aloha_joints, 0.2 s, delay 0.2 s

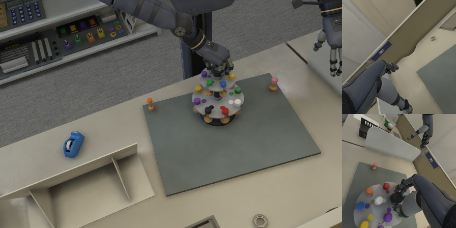R joints 126 36 -133 121 101 -22 9, 447 -57 238, 0 3 -100, 43 90 3, 23, tips 14 27 124, 24 65 126, 6 65 124, -10 41 57, -22 42 51. L joints 62 46 -39 109 51 -97 41, 570 250 303, 0 0 -100, -100 0 0, 96, tips 15 12 123, 21 -106 124, 4 -106 125, -13 -107 122, -28 -104 102. Torso joints 680. Camera 1249 -313 1045, -63 6 -77, 21 97 -10
[1.074, 0.811, -0.684, 1.906, 0.893, -1.689, 0.714, 1.00, 0.015, 0.012, 0.123, 0.021, -0.106, 0.124, 0.004, -0.106, 0.125, -0.013, -0.107, 0.122, -0.028, -0.104, 0.102, 2.199, 0.634, -2.327, 2.108, 1.766, -0.376, 0.165, 0.24, 0.014, 0.027, 0.124, 0.024, 0.065, 0.126, 0.006, 0.065, 0.124, -0.010, 0.041, 0.057, -0.022, 0.042, 0.051, 0.680]

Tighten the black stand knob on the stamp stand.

[1.076, 0.811, -0.684, 1.907, 0.894, -1.691, 0.714, 1.00, 0.015, 0.012, 0.123, 0.021, -0.106, 0.124, 0.004, -0.106, 0.125, -0.013, -0.107, 0.122, -0.028, -0.104, 0.102, 2.217, 0.609, -2.306, 2.213, 1.180, -0.518, 1.036, 0.09, 0.018, 0.046, 0.118, 0.022, 0.055, 0.122, 0.006, 0.058, 0.122, -0.010, 0.042, 0.056, -0.021, 0.041, 0.051, 0.680]
